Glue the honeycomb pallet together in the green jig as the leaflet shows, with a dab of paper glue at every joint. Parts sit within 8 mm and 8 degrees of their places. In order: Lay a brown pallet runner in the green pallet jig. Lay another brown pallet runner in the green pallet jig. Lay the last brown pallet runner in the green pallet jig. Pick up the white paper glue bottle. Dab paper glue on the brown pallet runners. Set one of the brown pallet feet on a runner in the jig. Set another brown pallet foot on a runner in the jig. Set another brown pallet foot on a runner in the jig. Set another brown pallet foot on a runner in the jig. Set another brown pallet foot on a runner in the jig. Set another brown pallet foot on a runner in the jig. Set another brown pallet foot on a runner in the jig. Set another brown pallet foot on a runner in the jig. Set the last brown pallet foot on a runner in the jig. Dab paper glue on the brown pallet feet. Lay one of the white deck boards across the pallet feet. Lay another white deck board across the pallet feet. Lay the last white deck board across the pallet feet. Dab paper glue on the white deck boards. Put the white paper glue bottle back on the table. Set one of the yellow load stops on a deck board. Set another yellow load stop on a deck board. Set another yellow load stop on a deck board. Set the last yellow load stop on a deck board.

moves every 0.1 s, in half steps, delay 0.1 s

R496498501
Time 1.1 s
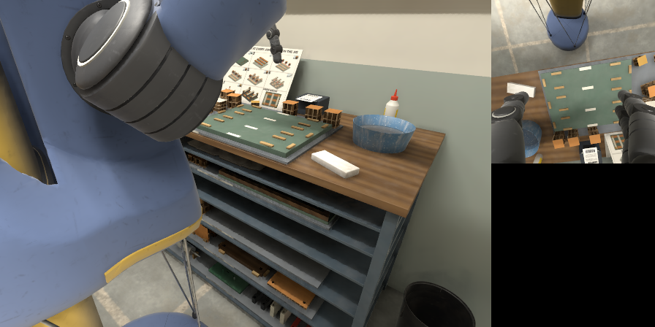C527 R510524468500600501439500579152t500408677i515590678m485590678e564416372

R497498499
R502498495 B500501502
R507498491500502500500 B499503504
R511498489 B499504505
R512498487499502498500 B499505506
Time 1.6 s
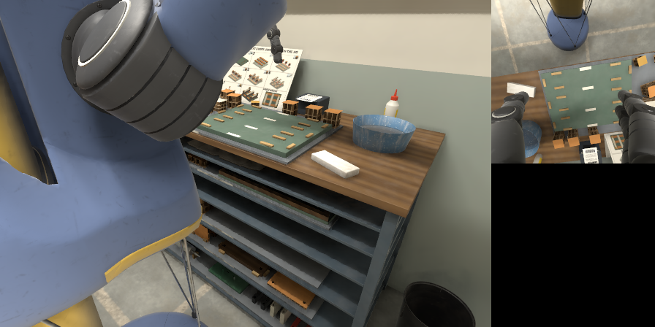C527 R510524467500600501439499579152t500408677i515590678m485590678e564417371

R519498482499504498500 B499506508
R522498480500504500500 B498507510
R526498474500504500500 B497508512
R531498470500506500500e519504460 B497510514
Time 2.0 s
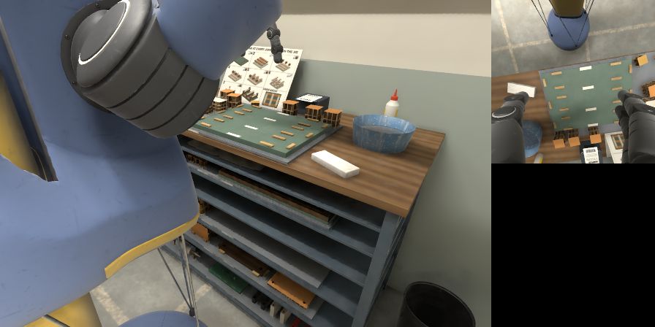C527 R511524468500600501439499579152t500408677i515590678m485590678e565418372

R532498468500506500500 B498511515
R534498467499506498500 B497511516
R542500464499508498500 B497512517
R544498459500508500500 B497513518
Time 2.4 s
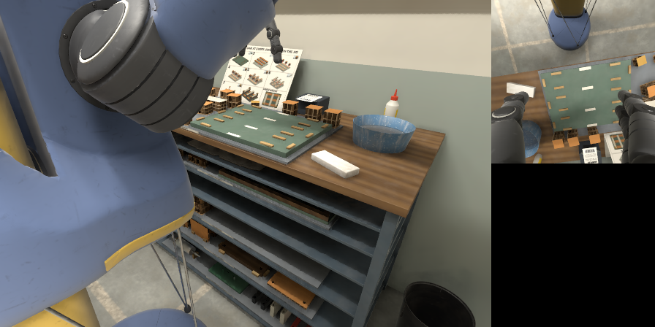C527 R510524467500600501438499579152t500408677i515590678m485590678e565418372

R546498458500508500500e526510442 B496515519
R549498455497508499500e521508440 B496515521
R546496454499508498500e523510439 B496515521
R550498452499508498500e528516435 B496516522
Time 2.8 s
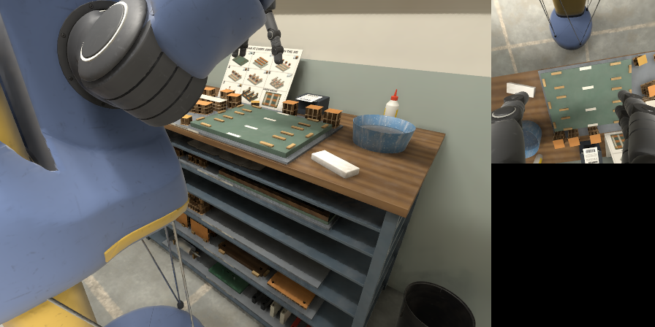C527 R511525467500600501439499579152t500408677i515590678m485590678e566420372

R555498450500510500500e529516432 B495517523
R554498451498510501500e527518433 B495517523
R555496448499510498500e526518431 B495517523
R555498448499510498500e526520431 B496517524
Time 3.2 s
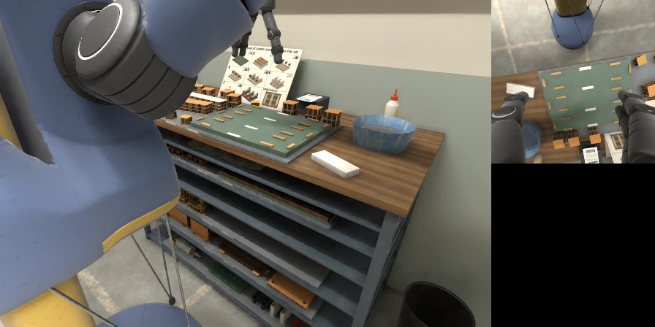C527 R511524467499600501439499579152t500408677i515590678m485590678e566424371

R555498448499510498500e524520430 B496517524
R557500449497510499500e524522430 B495517524
R555498448497508499500e525524432 B495517524
R555496448499508498500e525524432 B495517524
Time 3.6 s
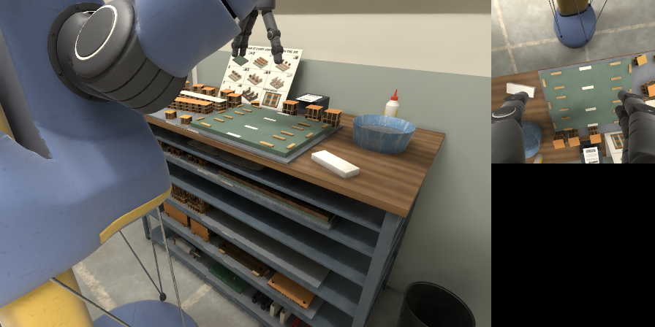C527 R511525467500600501439499579152t500408677i515590678m485590678e565428371

R552496451499508498500e523524433 B496517523
R552498451499510498500e522526435 B496516522
R551498454499510498500e520526436 B496516521
R548498453499508498500e519528441 B496515521
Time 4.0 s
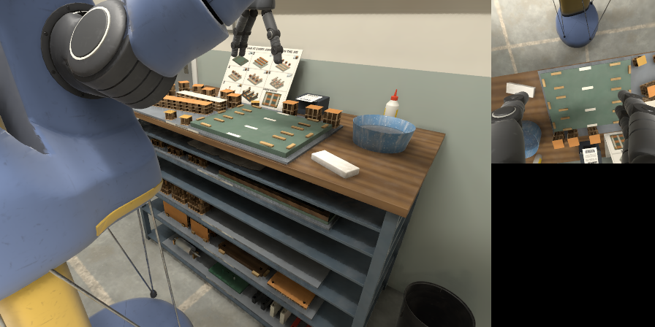C527 R511524467500600501439499579152t500408677i515590678m485590678e565433371

R546498454497508499500e518526441 B496515520
R544498459497508499500e511516442 B496514519
R541498462499508498500e504508440 B497513518
R537498464499506498500e500504442 B497512517
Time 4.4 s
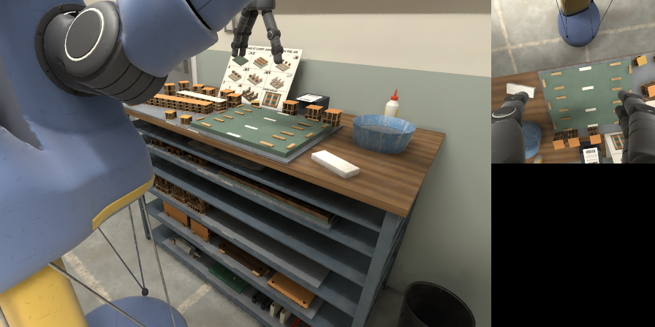C527 R511524467500600501439499579152t500408677i515590678m485590678e563437370

R535498464499506498500e499504444 B497512516
R530496468499506498500e497502449 B497510514
R528496472499506498500e497502456 B498509513
R525498477e500504461 B498508511
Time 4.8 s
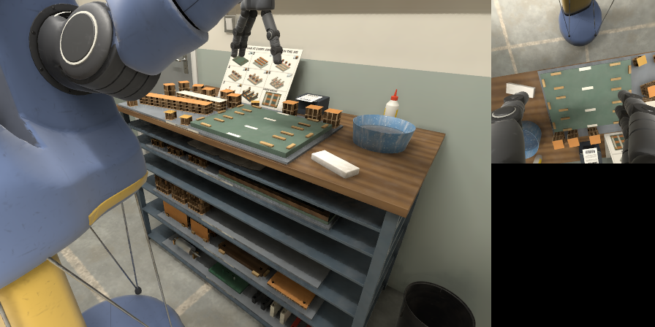C527 R510525467500600501439499579152t500408677i515590678m485590678e558437368

R520498481500504500500e500504468 B498507510
R517498483e500504472 B498506508
R511496485e499502477 B499505506
R506498489499502498500e500504485 B499503504
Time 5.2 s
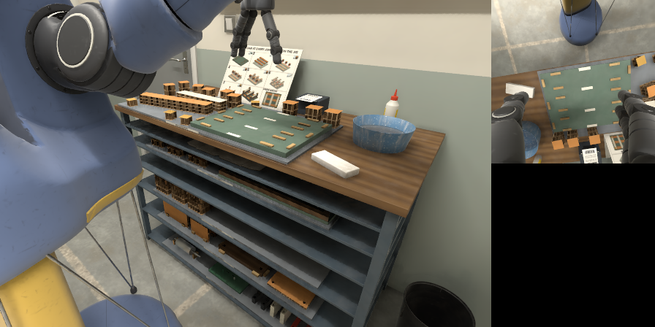C527 R510525468500600501439499579152t500408677i515590678m485590678e555437367

R504496494e503504490 B499502503
Re504506494
hold
hold
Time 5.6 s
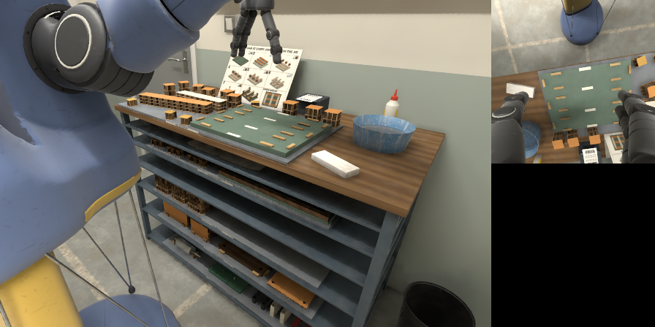C527 R510524468500600501439500579152t500408677i515590678m485590678e554437367

hold
B503503504
B512511516
B523522531
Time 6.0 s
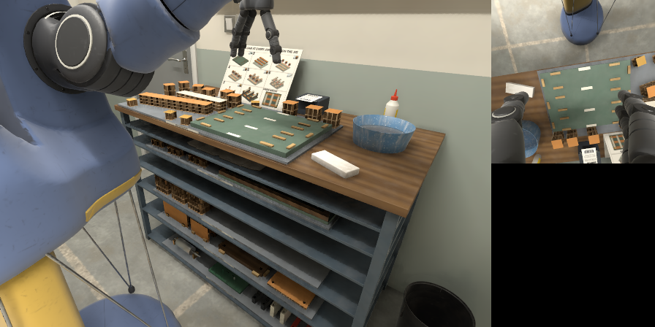C527 R509524469500600501438499578152t500408677i515590678m485590678e554437368

B531530542
B534532545
B530528540
B520519527
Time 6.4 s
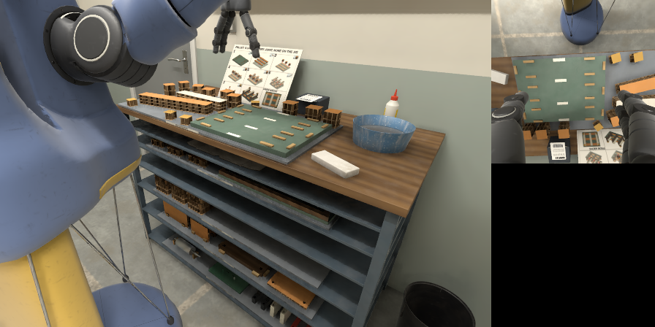C527 R492525502500600500429500571152t500408677i515590678m485590678e549436403

hold
hold
hold
hold
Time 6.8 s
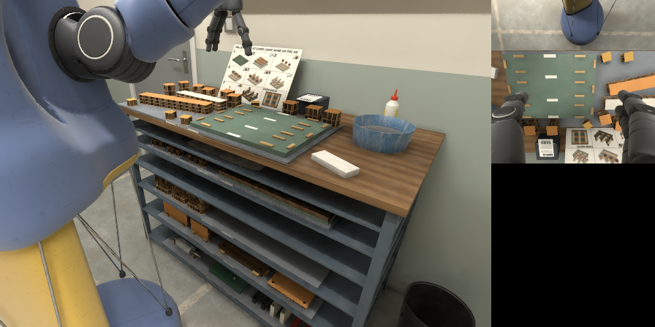C527 R488524507500600501427499568152t500408677i515590678m485590678e547438415

hold
hold
hold
hold
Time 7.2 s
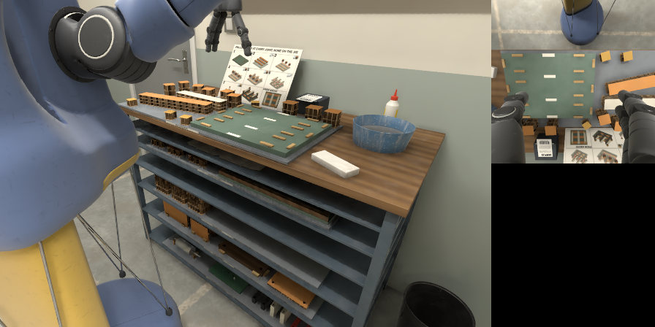C527 R487525509500600500427500568152t500408677i515590678m485590678e547437417

R499498496
hold
hold
R496498500e506498500
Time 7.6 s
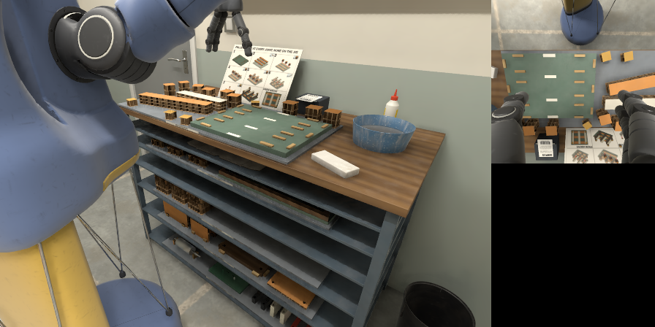C527 R488525509500600501427500568152t500408677i515590678m485590678e547437416

Re508496499
hold
Re509500501
Re512494502
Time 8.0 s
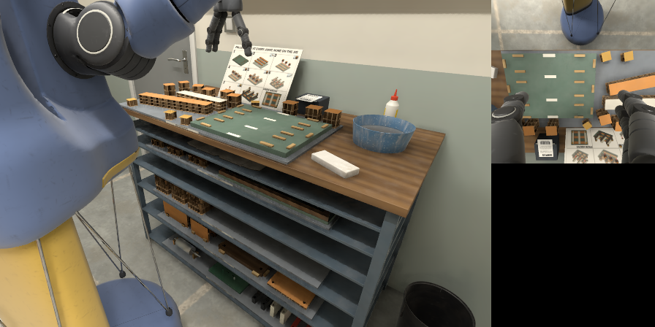C527 R488525509500600500427500568152t500408677i515590678m485590678e547436417

Re512490504
Re512494504
Re512494504
Re514490503
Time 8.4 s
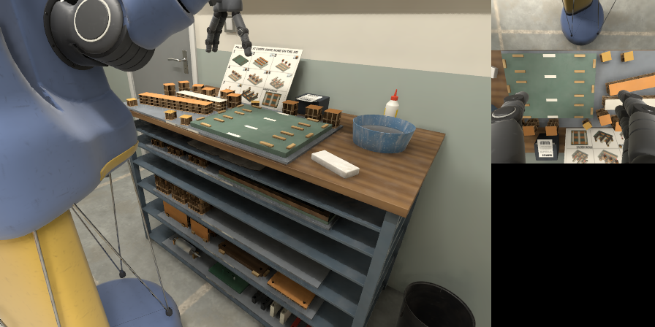C527 R488525509500600500427500568152t500408677i515590678m485590678e548433418

Re512488504
Re513488506
Re513488506
Re515484505
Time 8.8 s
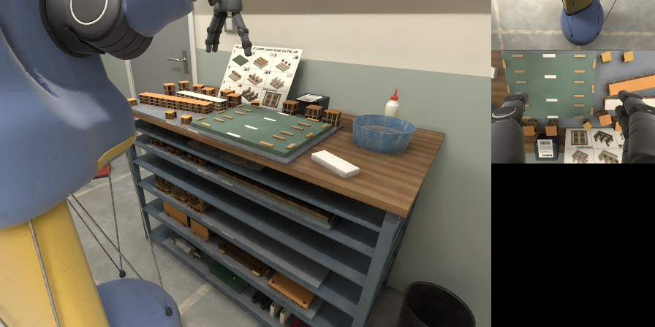C527 R488525509500600500427500568152t500408677i515590678m485590678e550429420

Re514484507
Re514484507
Re514484507
Re514482507
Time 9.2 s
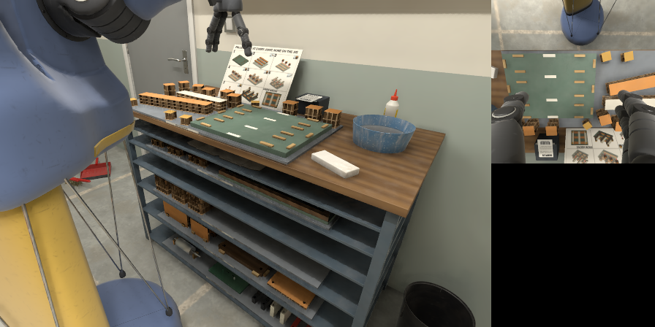C527 R488525509500600500427500568152t500408677i515590678m485590678e552424422

Re514482507
Re514482507
Re514482507
Re512482508
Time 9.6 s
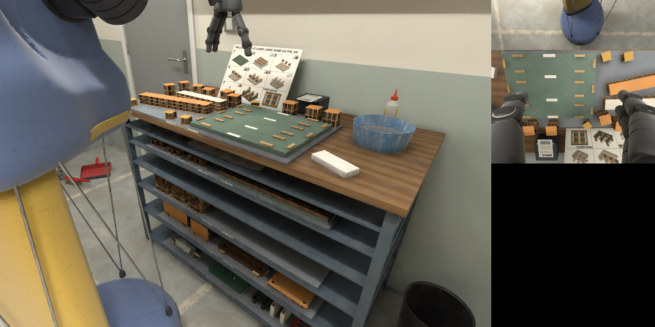C527 R488525509500600500427500568152t500408677i515590678m485590678e554418425

Re512484508
Re512484508
Re512484508
Re512482508
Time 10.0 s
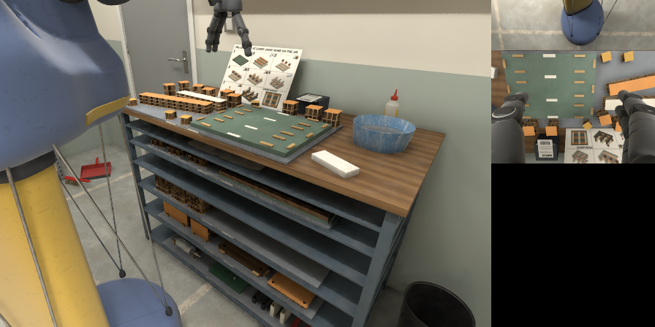C527 R488525509500600500427500568152t500408677i515590678m485590678e555413428

Re511482511
Re511480511
Re511480511
Re511480511
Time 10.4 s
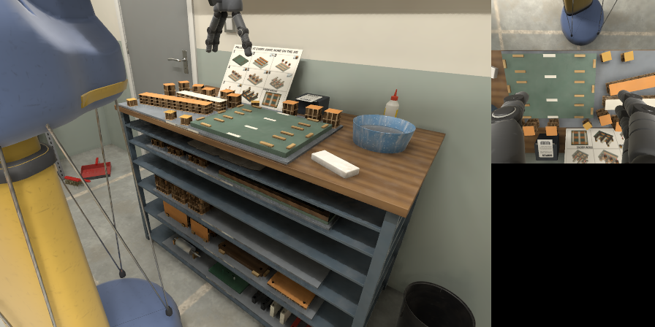C527 R488525509500600500427500568152t500408677i515590678m485590678e557407432

R495496498e511482511
Re510482509
Re510482509
Re510482509
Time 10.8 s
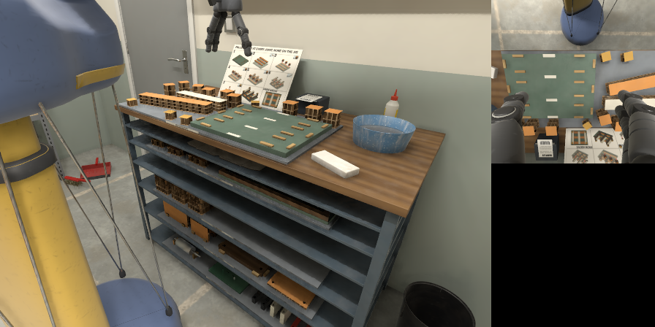C527 R488525509500600500427500568152t500408677i515590678m485590678e558401436

Re510482509
Re509484507
Re509488505
Re508492503
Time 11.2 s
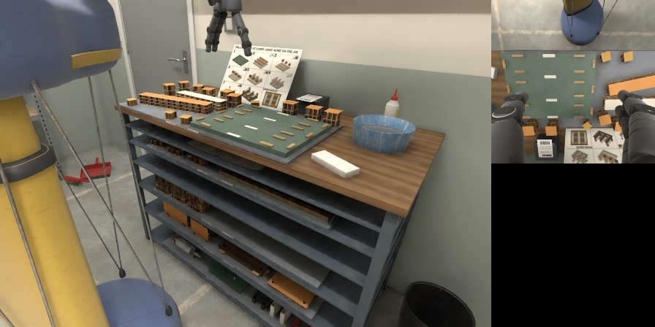C527 R488525509500600500427500568152t500408677i515590678m485590678e558396440

R497494499e507492501
Re506492500
Re506494500
Re506496500
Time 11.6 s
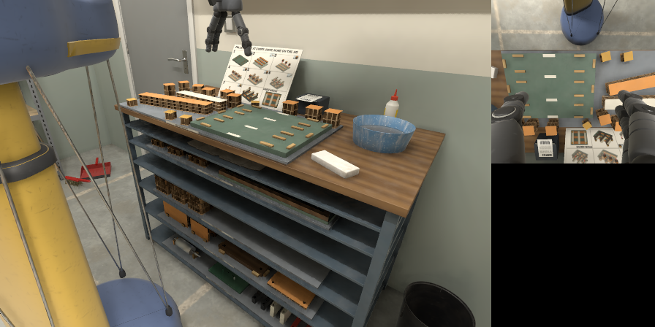C527 R488525509500600500427500568152t500408677i515590678m485590678e559392442

Re506498498
R497496497e506500498
Re507500495
hold
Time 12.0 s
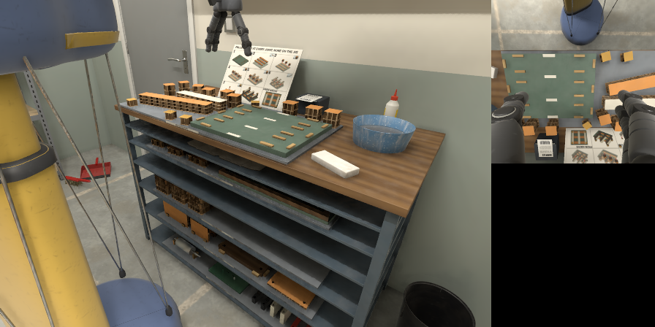C527 R488525509500600500427500568152t500408677i515590678m485590678e559391444

R497496499
hold
hold
hold
R496478500e510514483
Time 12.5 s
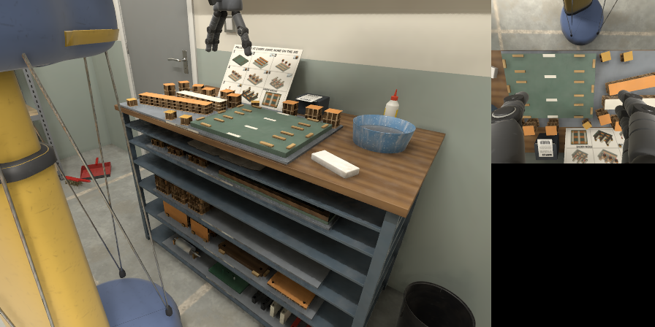C527 R488525509500600501427500568152t500408677i515590678m485590678e559390444

R491462504500496500500t500504500i500496500m500496500e510518483
R462468528500474500500t500512500i500488500m500488500
R429490559500450500500
R405512581499436498500t500510499i500490499m500490499
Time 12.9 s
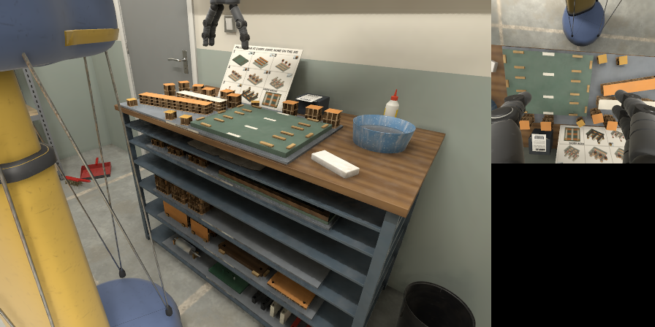C527 R483520513500600501419499559143t500416677i515582679m485582679e559391445

R400526585500434500500t500508499i500489499m500489499e433488641
R403532582500432500500t500507500i500489500m500489500e433492630
R407532576501432502500t500506500i500488500m500488500e433504617
R407532574501432502500t500506500i500487500m500487500e431512614
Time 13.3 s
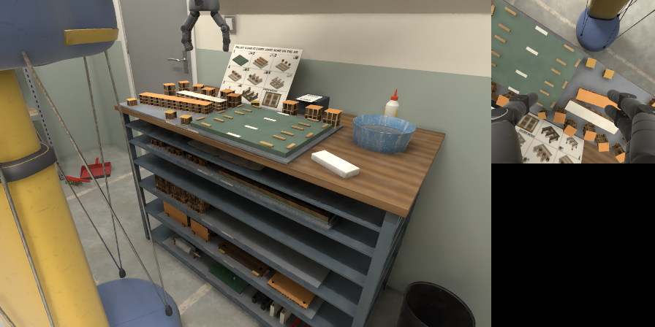C527 R463526530501600500401501515120t500426677i515569678m485569678e544386477

R407532576501434504500t500507500i500488500m500488500e424514608
R404532579503434503500t500508500i500488500m500488500e419516604
R404534579503434501500t500509500i500488500m500488500e416520598
R403536580503432501500t500509500i500488500m500488500e410522594
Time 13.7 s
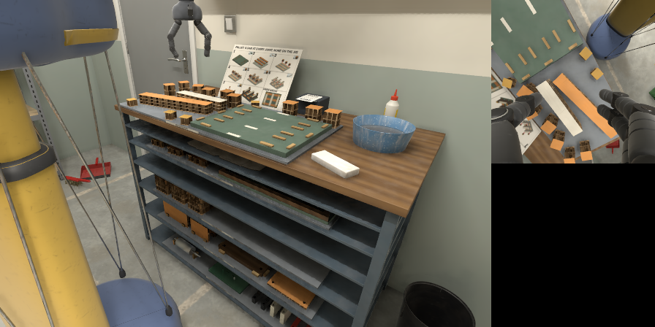C527 R444533546500600500405500467097t500435677i515554678m485554678e526387501

R404538579501434502500t500509500i500495500m500495500e410524588
R410544577501438502500t500510500i500495500m500495500e412530580
R417556572503440501500t500510500e412540576
R427576561503448501500t500510500i500498500m500498500e418554569
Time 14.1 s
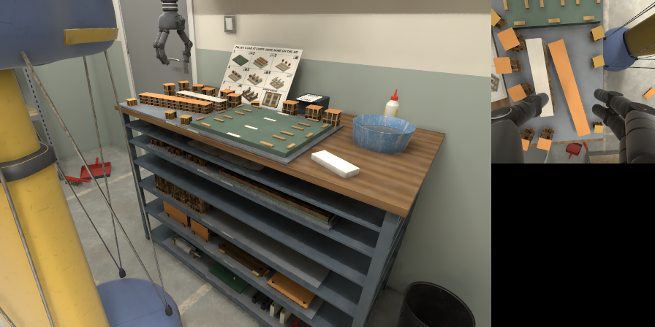C527 R425542563500600498430499428077t500446677i515546678m485546678e506391520

R440592550503458501500i500493499m500493499e429566560
R458606534503470501500t500502500i500499500m500499500e449582550
R475608519503482501500t500506499i500496500m500496500e465584537
R490586506t500501500i500503501m500503501e497586520
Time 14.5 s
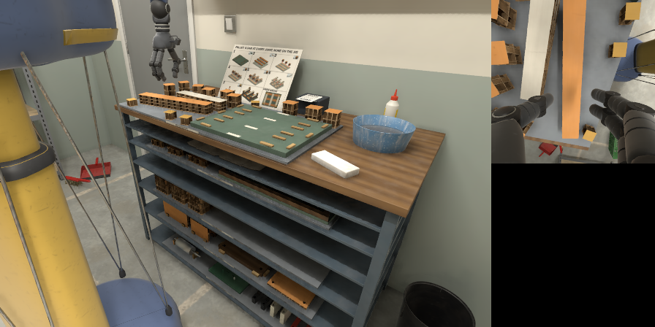C527 R413562572500600498453499412066t500454677i515541678m485542678e489404534

R499558498e519578505
R504528499i500503500m500503500e519550499
R499514498e508526499
Re506512500
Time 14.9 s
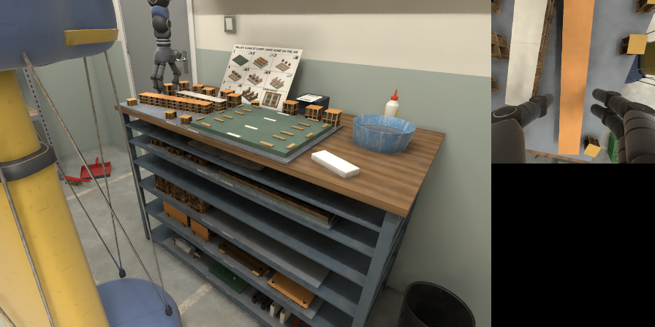C527 R413573573500600499454499411066t500455677i515544678m485544678e489418536

hold
hold
hold
hold
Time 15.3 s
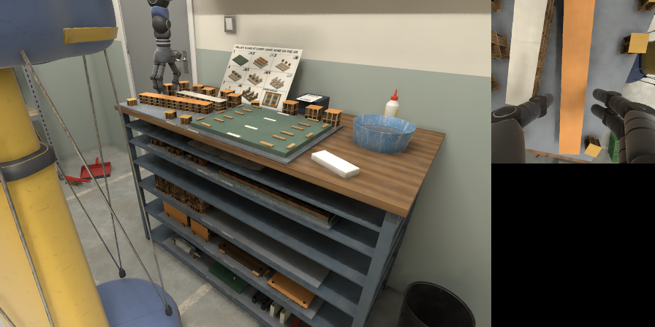C527 R413574573500600499454500411067t500455677i515544678m485544678e490419536

hold
R497496497
R495494498
hold
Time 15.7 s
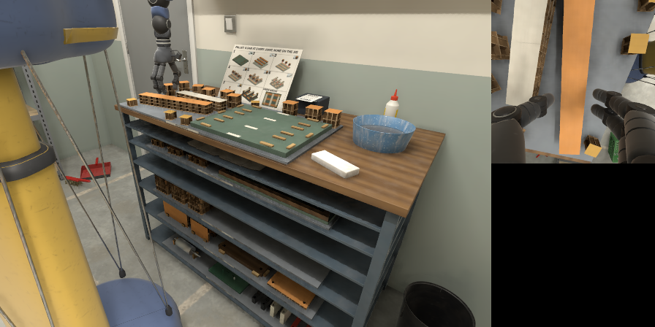C527 R413573573500600500454500411067t500455677i515544678m485544678e490419536

hold
hold
R500518494
R503538490e516548498
R503548492e522570496
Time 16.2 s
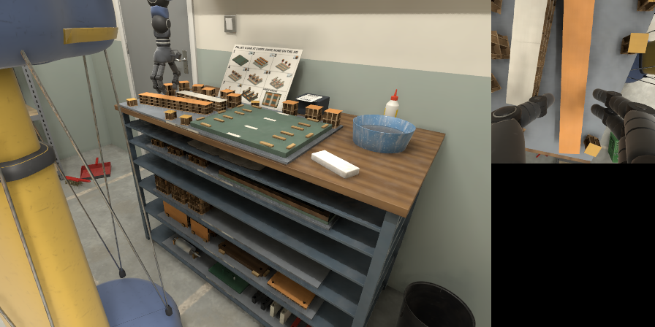C527 R413574573500600500454500411067t500455677i515544678m485544678e490420536

R503542497e514562497
R497524497
R497506497502498499500
R496496500
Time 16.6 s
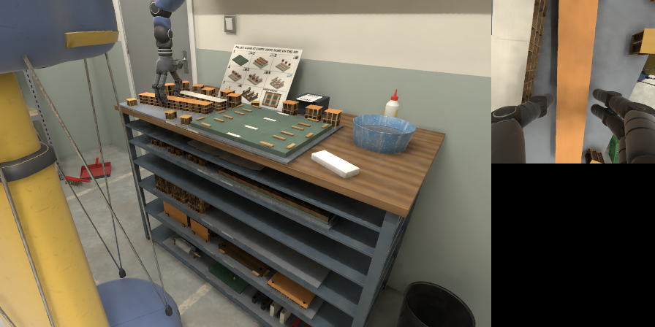C527 R414583572500600499454499411067t500455677i515544678m485544678e492431536

Rt500504500i500496500m500496500
Rt500505500i500490500m500490500
Rt500505500i500495500m500495500
Rt500505500i500495500m500495500
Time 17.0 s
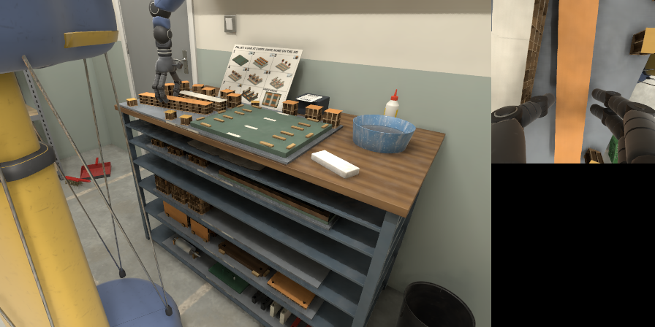C527 R414583572500600500455500411061t500458677i515541678m485541678e492431536

Rt500505500i500496500m500496500
Rt500505499i500495499m500495499
Rt500516496i500487497m500487497
Rt500526492i500480495m500480495
Rt500524493i500482496m500482496
Ri500482496
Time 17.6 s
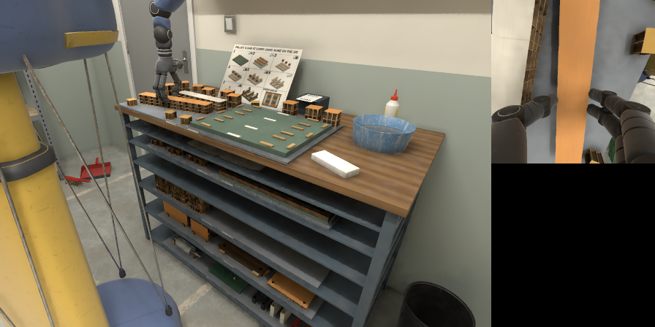C527 R414583572500600500455500411051t500463676i515536678m485535678e492431536

Rt500521494i500484496m500484496
Rt500519495i500485497m500485497
Rt500518495m500486497
R497494499t500517496i500486497m500487497
R499476498
R507458495500502500500t500516496i500487497
R544452480500504500500
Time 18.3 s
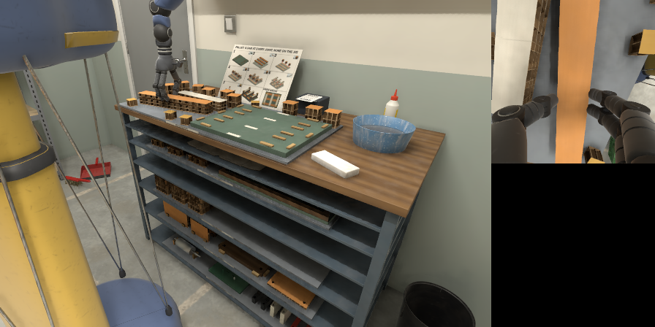C527 R414580572500600500455500411051t500463676i515536678m485535678e493430536

R587458465500504500500e581464450
R618470455500506500500e603468433
R623482453500506500500e604480426
R623490453498506501500e599486424
